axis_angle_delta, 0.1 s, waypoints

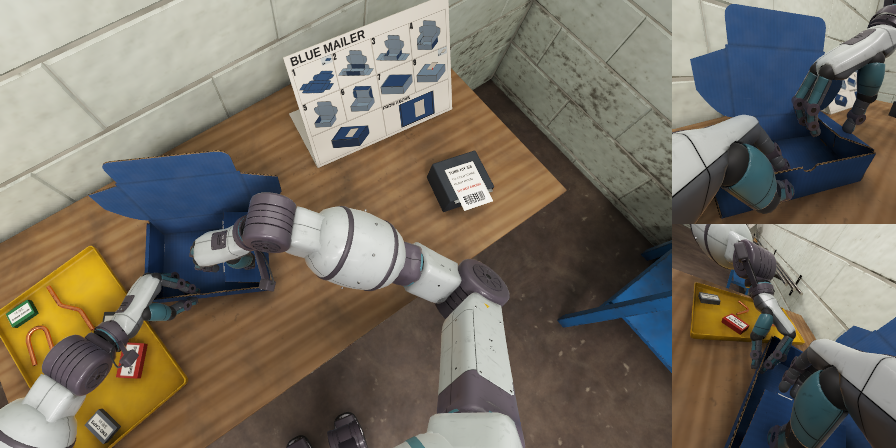R 575 -32 118, 2 3 -100, 44 90 3, 51, tips 21 20 153, 30 90 154, 6 93 154. L 563 81 58, -9 -58 -81, -95 31 -11, 0, tips 21 -47 153, 30 -64 155, 5 -64 154. Base. Camera 286 -161 978, 30 -13 -94, -41 -91 0

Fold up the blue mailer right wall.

right position: 0.0 0.0 -0.1; rotation: 0.39 -0.06 -0.92 0.9; gripper: 5.2; thumb: 0.1 0.2 0.0; index: 0.0 0.4 0.0; middle: 0.0 0.2 0.0
left position: -0.1 -0.2 -0.6; rotation: 0.46 0.54 -0.71 0.3; thumb: 0.0 -2.8 -1.2; index: -0.1 2.0 -1.0; middle: 0.1 1.0 -0.5
base: 0.0 0.0 0.0
